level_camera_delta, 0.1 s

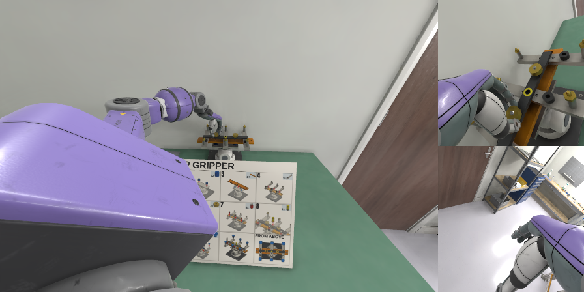R 461 41 -347, 0 100 0, 96 0 29, 96, tips 15 -12 123, 21 106 124, 4 106 125, -13 107 122. L -18 348 693, 1 100 2, -64 2 -76, 19, tips 15 -30 123, 24 -65 125, 6 -63 125, -10 -42 57. Base. Head 63 32. Camera 517, 0 52 85, 100 0 0

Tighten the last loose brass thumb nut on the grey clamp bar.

R500500500t500500500 L500500500500537500485t504471488i498518494m500515493r500500500 B500500500 E499500
